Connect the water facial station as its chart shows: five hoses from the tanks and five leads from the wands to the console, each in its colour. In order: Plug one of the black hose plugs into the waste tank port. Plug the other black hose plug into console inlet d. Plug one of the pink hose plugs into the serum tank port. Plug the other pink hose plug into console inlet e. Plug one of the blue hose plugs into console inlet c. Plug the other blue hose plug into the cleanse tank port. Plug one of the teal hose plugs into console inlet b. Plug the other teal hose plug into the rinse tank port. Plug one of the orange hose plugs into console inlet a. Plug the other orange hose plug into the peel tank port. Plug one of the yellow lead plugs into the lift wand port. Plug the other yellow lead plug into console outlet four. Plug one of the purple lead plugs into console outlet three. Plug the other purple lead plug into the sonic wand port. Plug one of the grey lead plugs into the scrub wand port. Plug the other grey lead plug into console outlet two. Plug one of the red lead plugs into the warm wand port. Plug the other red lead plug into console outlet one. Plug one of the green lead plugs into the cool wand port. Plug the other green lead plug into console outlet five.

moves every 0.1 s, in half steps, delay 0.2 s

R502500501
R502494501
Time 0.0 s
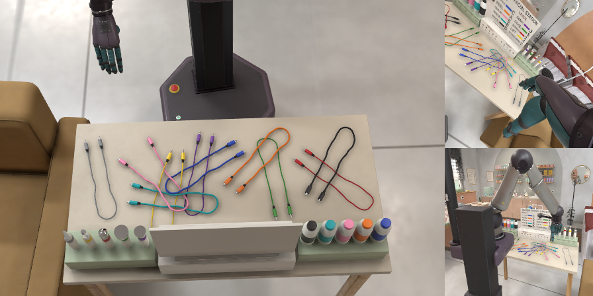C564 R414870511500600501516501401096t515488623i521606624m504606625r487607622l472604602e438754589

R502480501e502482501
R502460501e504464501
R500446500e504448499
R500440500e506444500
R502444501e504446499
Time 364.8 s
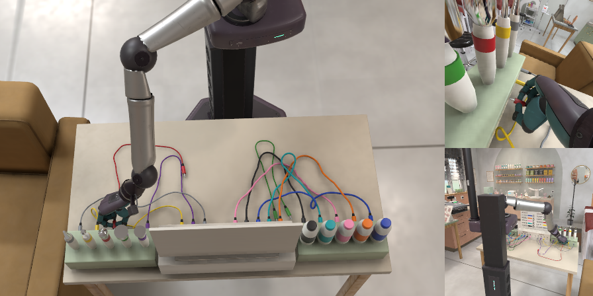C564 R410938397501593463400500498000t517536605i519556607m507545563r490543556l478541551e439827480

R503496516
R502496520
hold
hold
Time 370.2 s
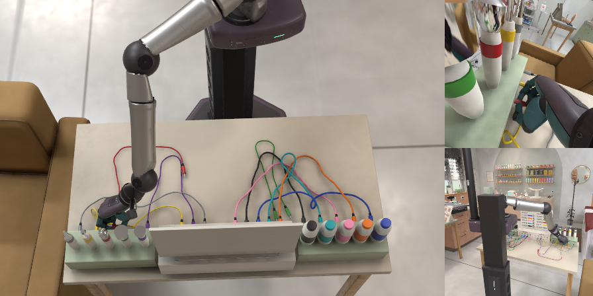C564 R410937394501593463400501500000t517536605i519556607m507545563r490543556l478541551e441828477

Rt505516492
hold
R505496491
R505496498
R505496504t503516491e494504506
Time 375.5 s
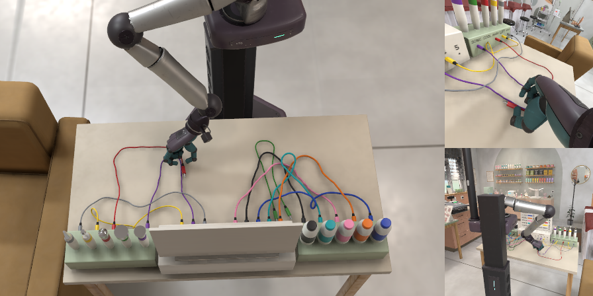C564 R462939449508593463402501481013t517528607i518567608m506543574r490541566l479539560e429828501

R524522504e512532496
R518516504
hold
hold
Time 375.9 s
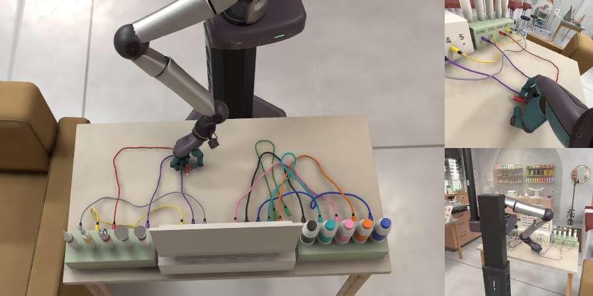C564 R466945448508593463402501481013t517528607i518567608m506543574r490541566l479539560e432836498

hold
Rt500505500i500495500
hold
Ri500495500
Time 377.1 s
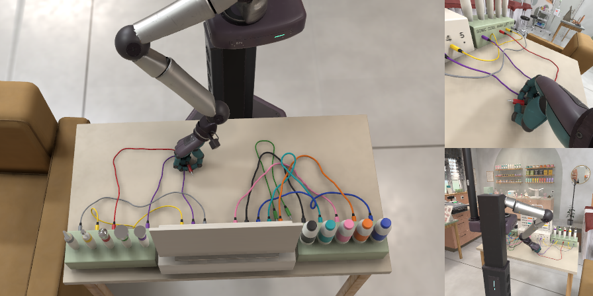C564 R467946449507593463402500481002t518534607i519558609m506543574r490541566l479539560e432837498

Rt502517491i503483490
Rt502517490m500500497r500500497l501501497
Rm500500497r500500497l501500497
Rt503518490i502484490m500500497r500500497l500500498
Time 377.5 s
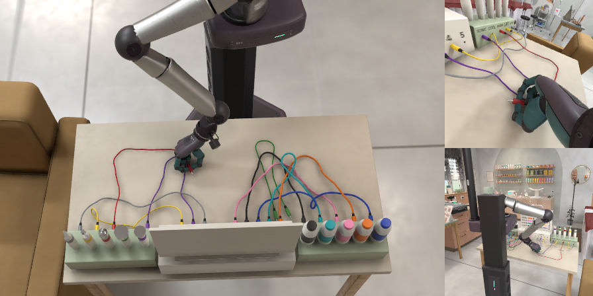C564 R467946448508593463402500481000t517535606i521556607m506544571r490541563l479539557e432837498

Rm500500497r500500497l500500498
hold
Rm500500497r500501497l500501498
hold
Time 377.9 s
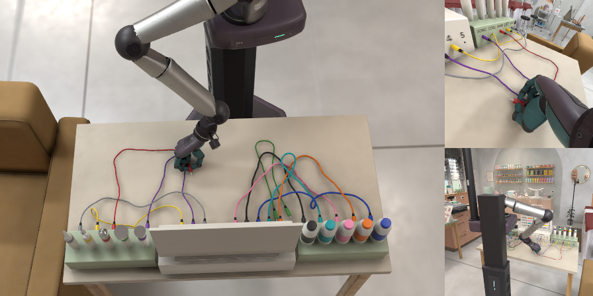C564 R467946448508593463402500481000t517536606i519556608m506544567r490540560l479540554e432837498

R502492501t502518489m500500497l500501498
R502476501m500501498r499501498
R505450493
R509424482e489452494
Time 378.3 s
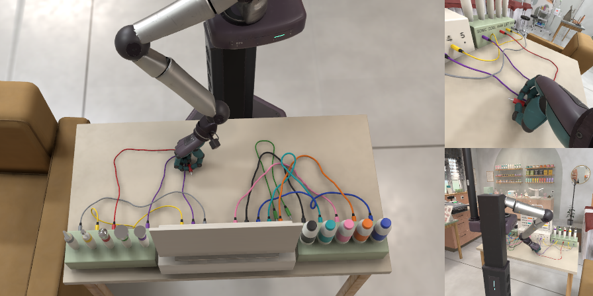C564 R467945448508593463402501481000t517536606i519556608m506544564r490541557l478541552e432837498

R513398475501502504500e488442492
R512376472500506506500
R512358472499508510500
R512350472498508512500e495420485
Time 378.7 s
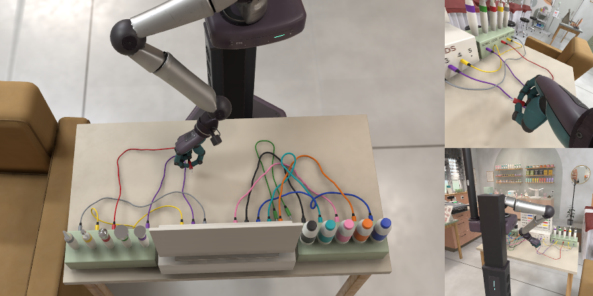C564 R468932445506593463402499482000t517536606i519556608m506545563r490542556l478541551e431830497

R524366457497510514500
R539400433498512516500
R552458412498514516500
R560524402498514516500e576564389
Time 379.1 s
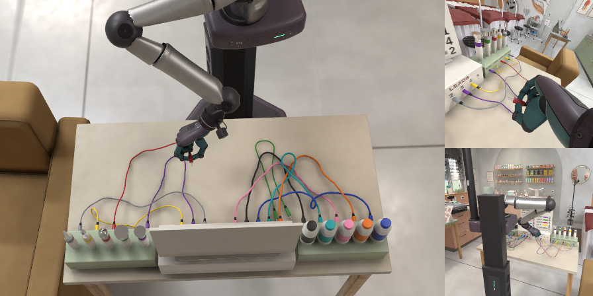C564 R470908439498592462401492487000t517536606i519556608m506545563r490542556l478541551e430817494

R559574404499512515500e588588395
R557602410498510512500e595600411
R554606415499508510500e596592426
R547606421499506508500e597580437
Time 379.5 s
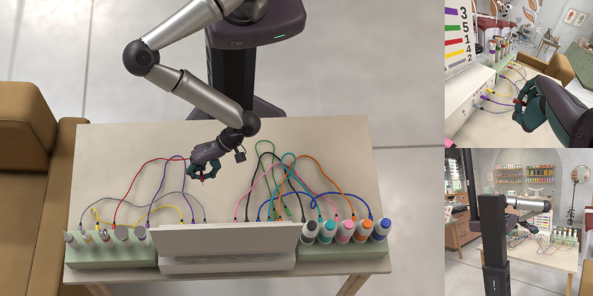C564 R479912423486592462402483495000t518536606i519556608m506545563r490542556l478541551e441825476

R537596432500504506500e596550439
R526580444e589520440
R516560455e573502450
R508544465497500501500
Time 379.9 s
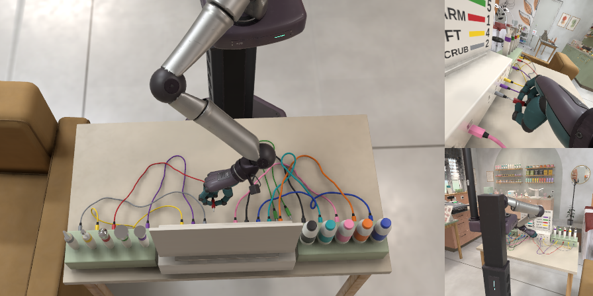C564 R487930409481591463402479499000t518536606i519556608m506545563r490542556l478541551e458839464

R502530475
hold
hold
hold
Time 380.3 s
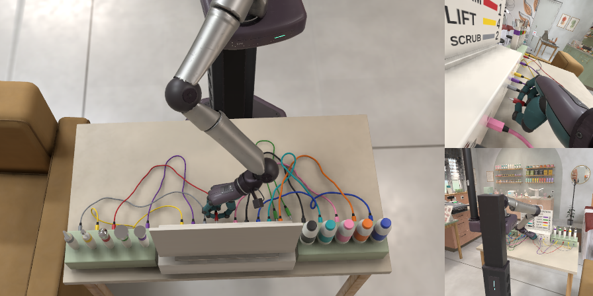C564 R489937403480590462403478499000t518536606i519556608m506545563r490542556l478541551e469840457

hold
R500498494506504500500
R499496485511506500500
R500496483
R501496485
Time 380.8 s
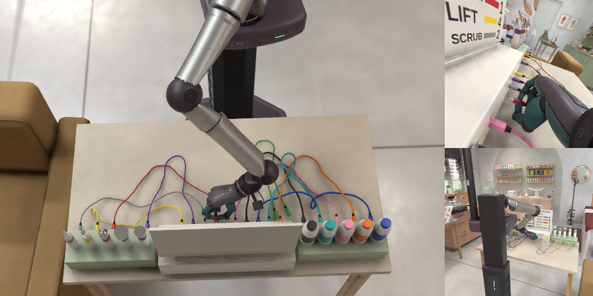C564 R488938402479591464403478500000t518536606i519556608m506545563r490542556l478541551e470840457

R501498490
R501498490
R501498490
R501498490
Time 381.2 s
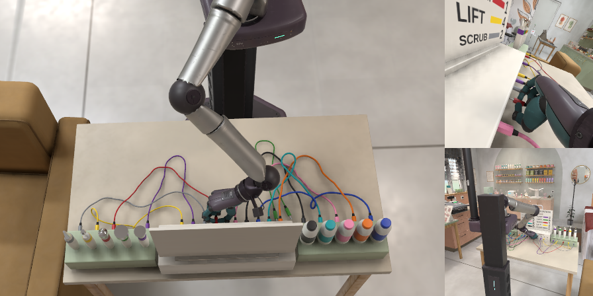C564 R488938400479592467402478501000t518536606i519556608m506545563r490542556l478541551e471840456

hold
R502498494
hold
hold
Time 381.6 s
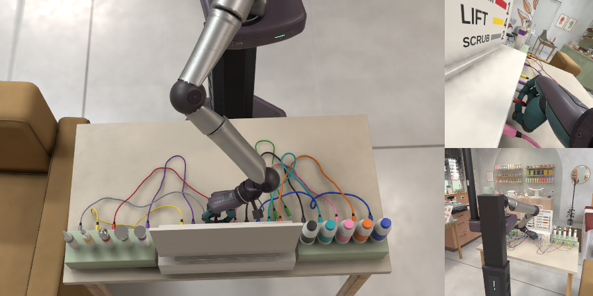C564 R488938398479592467402478501000t518536606i519556608m506545563r490542556l478541551e472840456

R502498494
R501498492
R502496488
R501496485
R502496484
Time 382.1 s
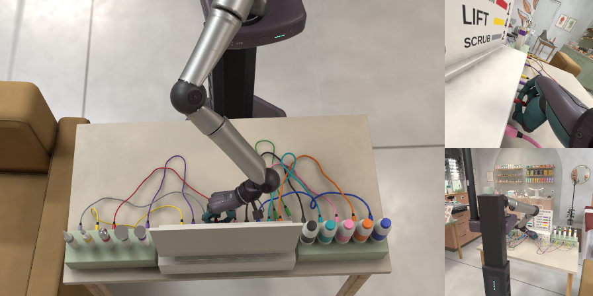C564 R488937398479592467402478501000t517536606i519556608m506545563r490542556l478541551e472840456

R502496484
R502498482t504516490i504482488r500501500l500501500
R504498482
R504498482
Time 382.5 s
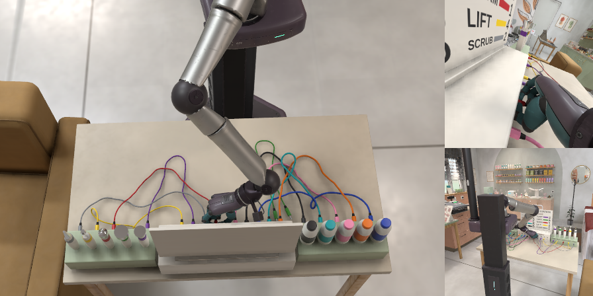C564 R488937396479592467402478501000t516537606i519556608m506545563r490542556l478541551e473840455

R505498480
R505498480
hold
R502498488
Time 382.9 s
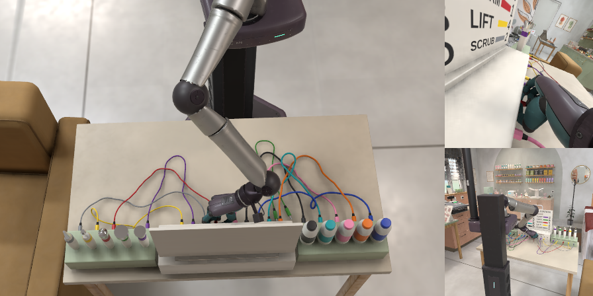C564 R489937396479592467402478501000t515537605i518557608m506545563r490543556l478542551e474840455

R501498496
R499498502
R500500506500500500500
hold
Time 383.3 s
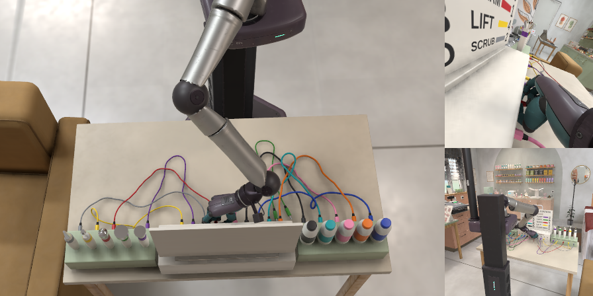C564 R489937395479592467402478501000t515537605i518557608m506545563r490543556l478542551e474840455

hold
hold
R499498502
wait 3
Rt502511495i502489494
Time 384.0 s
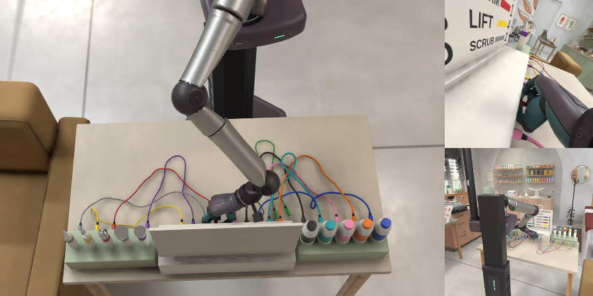C564 R488937396479592467402478501000t516536606i519556608m506545563r490543556l478542551e473840455

Rt500502499i500498499
Rt500498500i500502500
Rt500496501i499504500
Rt500492500i499509499m500500502r500499501l500499501
Rt501491501i499510499m500499506r500499504l500500503
Rt501496500m500498507l500499504
Ri500503500m500499507r500499507
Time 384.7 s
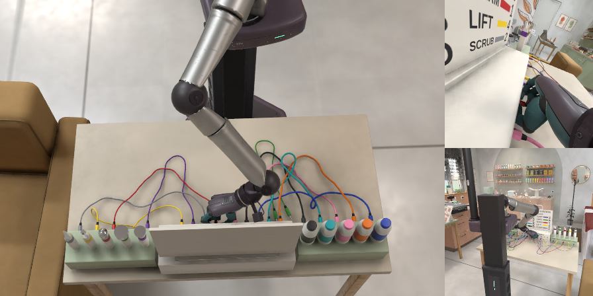C564 R488937396479592467402478501007t516531606i518561608m506545564r490542556l478542551e473840455

R502492505i500499500m500500505l501498504
R507476509t501501500r500499504
R509458522499500496500r500500502l501499503
R506444542500500489500i500499500
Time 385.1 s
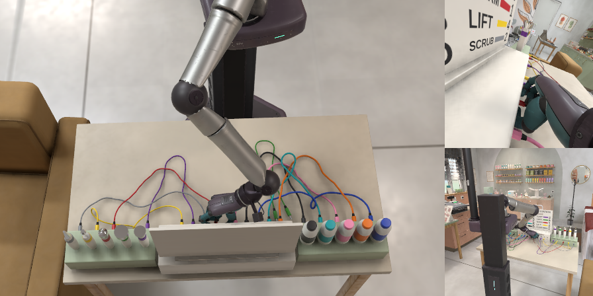C564 R488937396479592467402478501013t517527607i517568607m506543572r490541564l478540556e473840455

R508440573499502485500m500500501r500500501
R525448604498506482500e438476531
R546458629497510484500e453496530
R564470642496512486500
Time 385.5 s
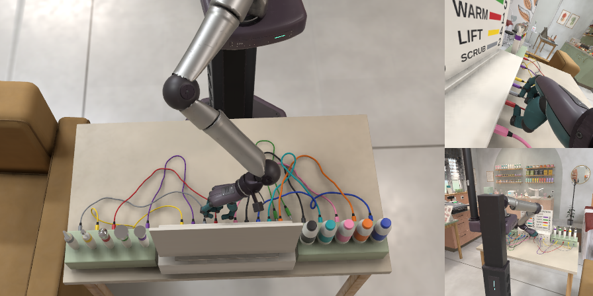C564 R490929402483593467402483501012t517528607i517567607m506543574r490540566l479539559e466833457

R576480646497514490500e508508496
R579496647497514490500e546492467
R579512647496514492500e576482446
R576528646496514492500e605484438
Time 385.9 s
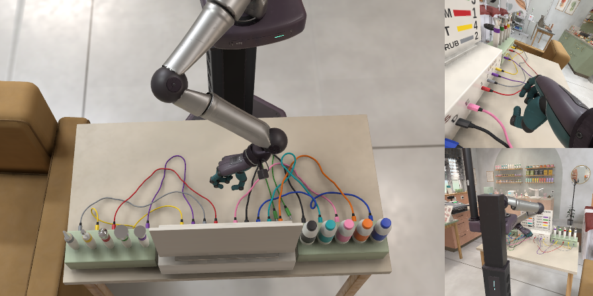C564 R499923425490593466401492508012t517528607i517567607m506543574r490540566l479539559e460833461

R572538644498516493500e609512450
R568544637498516493500e613530462
R560550623498514493500e593554482
R545554594
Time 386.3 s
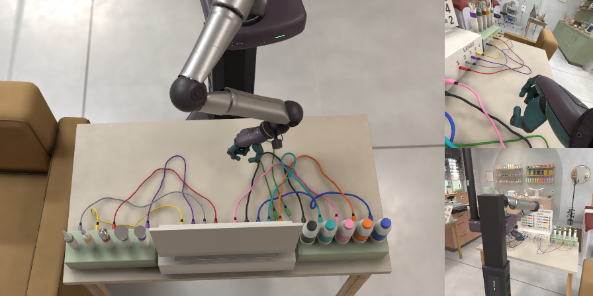C564 R513926449491593464401497516012t517528607i517567607m506543574r490540566l479539559e475832451

R529560563499506497500
R514562533
R505562515e535530504
R500552506e533512497
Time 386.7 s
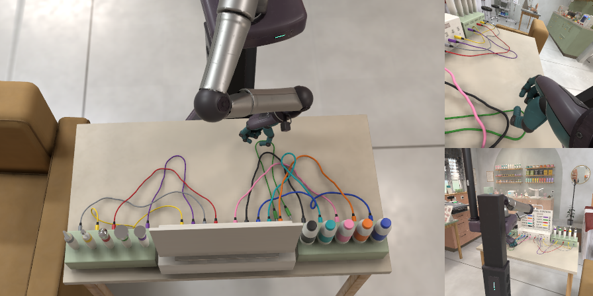C564 R521936467492593463402500522012t517528607i517567607m506543574r490540566l479539559e489841450

R489536507e523502495
R469520515
R448508522
R431502527
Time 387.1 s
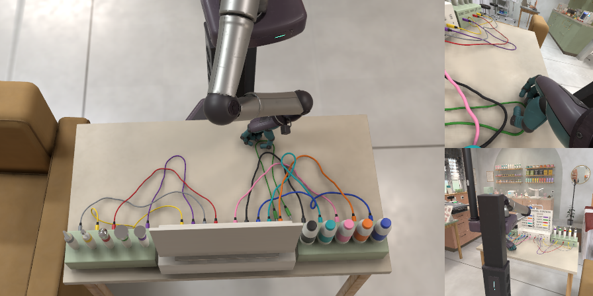C564 R522945468491592463403500523012t517528607i517567607m506543574r490540566l479539559e495845450

R422500528
R419500526t499500500
R415500523
R414500520
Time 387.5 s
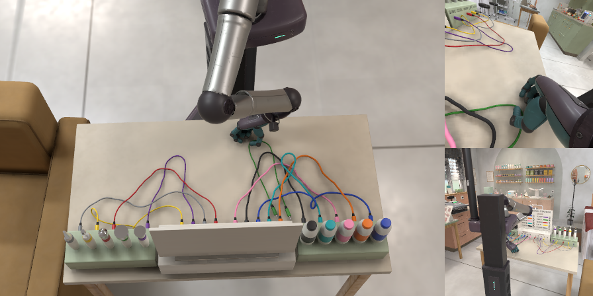C564 R512946472492593463403500522012t518527606i517567607m506543574r490540566l479539559e489843450

R413500518
R412500513t499500500e445472510
R412500509
R413500505
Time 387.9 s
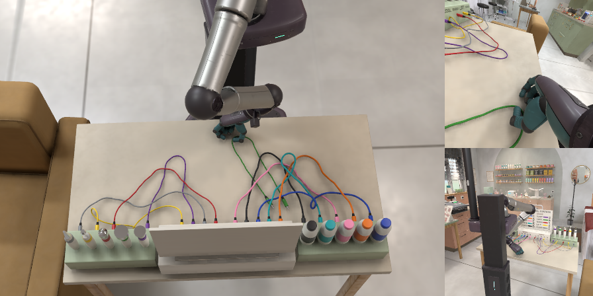C564 R497946476492593463403500522012t518527606i517567607m506543574r490540566l479539559e481839451

R414500503
R414500503
R413500501
R413500501t499500501
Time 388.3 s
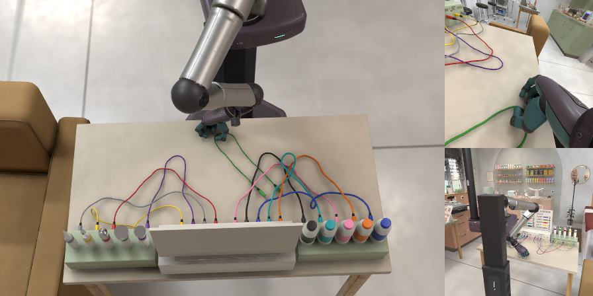C564 R483946477492593463403500522012t517527606i517567607m506543574r490540566l479539559e473834453

R413500501
R415500502
R415500502
R414500503e455472524
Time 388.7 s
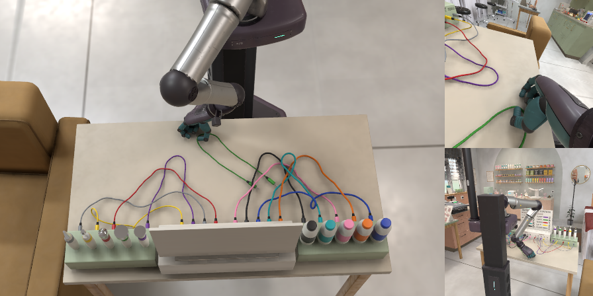C564 R468946476492593463403500522013t517527606i517567607m506543574r490540566l479539559e466828455

R413502501e457474525
R413500501t500501500e465474521
R417500500e467476522
R419500501e469476521
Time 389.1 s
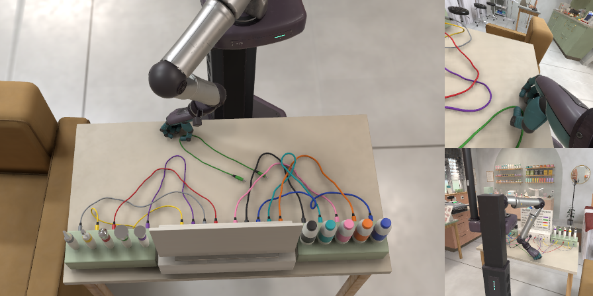C564 R453946477492593463403501523013t517527607i517567607m506543574r490540566l479539559e459823459

R434496502
R465486502
R497470503
R513444505
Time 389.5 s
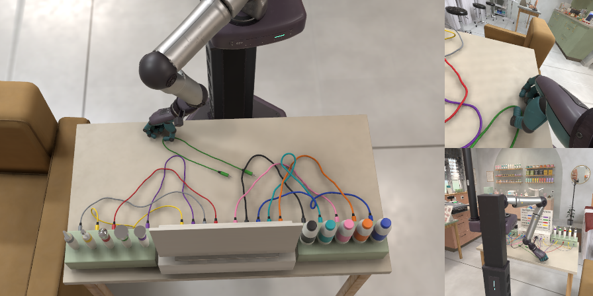C564 R439946476492593463403500523013t517527607i517567607m506543574r490540566l479539559e454819463

R514428503
R510428501
R508444501
R504466499
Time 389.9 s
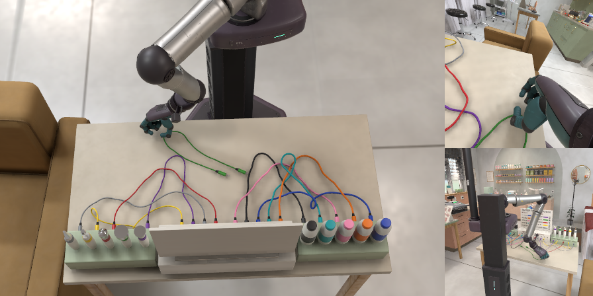C564 R439938477492593463403500523012t517528607i517567607m506543574r490540566l479539559e453812462

R504486501
hold
hold
R510496495500492500500
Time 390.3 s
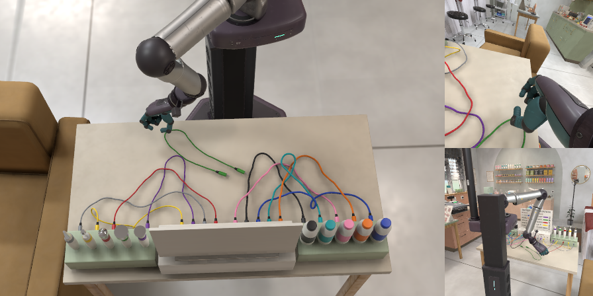C564 R440931477492593463403500523012t517528607i517567607m506543574r490540566l479539559e454804462

R520490486500482500500
R535484474500468500500
R549478464500456500500
R560478456500444500500
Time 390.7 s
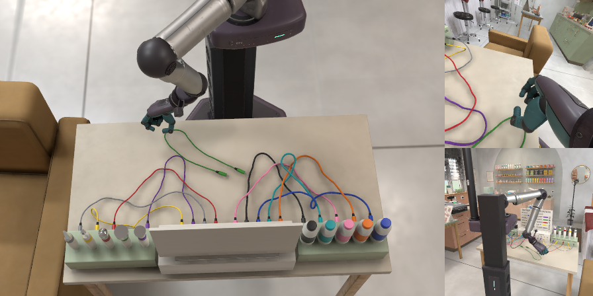C564 R442930475494593463401500517012t517528607i517567607m506543574r490540566l479539559e455804461

R567478449500438500500
R567484448498436499500
R567488448498436499500
R567496448498436499500
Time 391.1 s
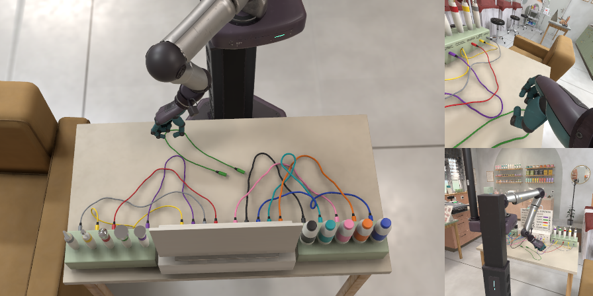C564 R453926467506593463401500484012t517528607i517567607m506543574r490540566l479539559e461802457

R570500446500436500500
R570508446500436500500
R572512447500436500500
R572520447500436500500
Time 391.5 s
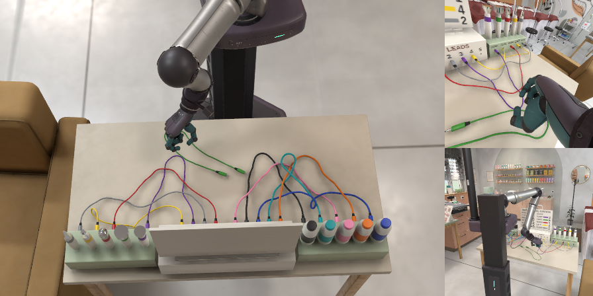C564 R465926458520593468415500448012t517528607i517567607m506543574r490540566l479539559e469802453

R569524448500436500500
R564528451499440497500
R558528457499446497500
R544524467500458500500
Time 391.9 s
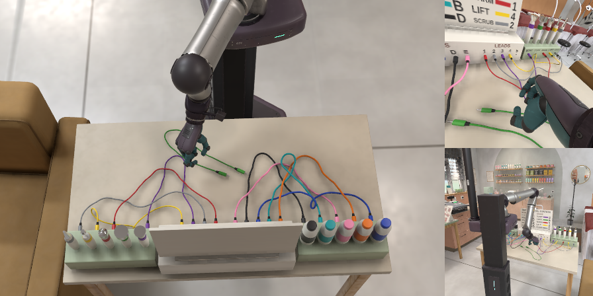C564 R478929449530593478440500420012t517528607i517567607m506543574r490540566l479539559e477803449

R531516477500470500500
R519508488
hold
R502500501
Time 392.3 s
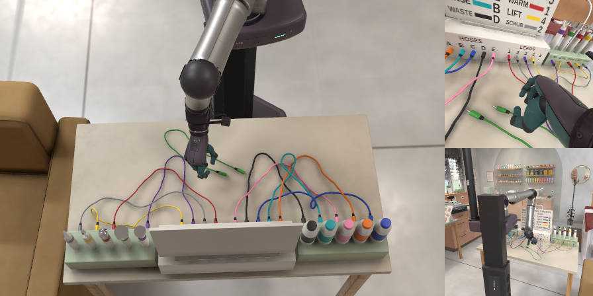C564 R485934443535593486461501408012t517528607i517567607m506543574r490540566l479539559e482805447

hold
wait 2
R510506501502500505500
R522516504504500512500
R537528504507498517500
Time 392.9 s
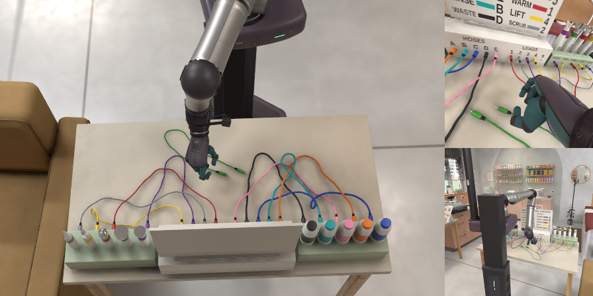C564 R486934443535593486462501407012t517528607i517567607m506543574r490540566l479539559e482806446

R542538508509498522500
R537544509508498520500
R525546507505500515500
R511538506
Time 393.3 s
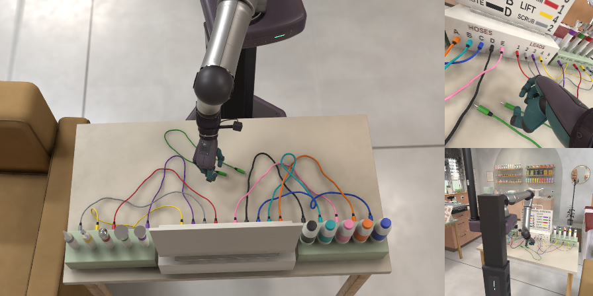C564 R491939444526596491463501407012t517528607i517567607m506543574r490540566l479539559e490809444

R503528503
R501516503
hold
hold
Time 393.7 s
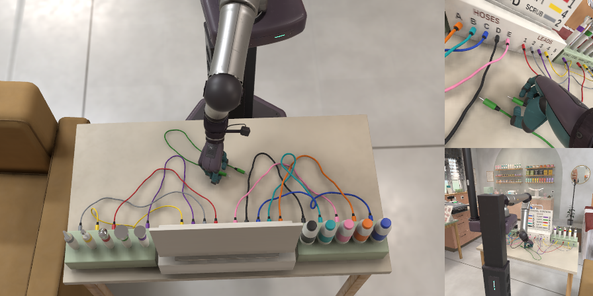C564 R493945444521597492463501407012t517528607i517567607m506543574r490540566l479539559e496815443

Rt501499500
hold
hold
hold
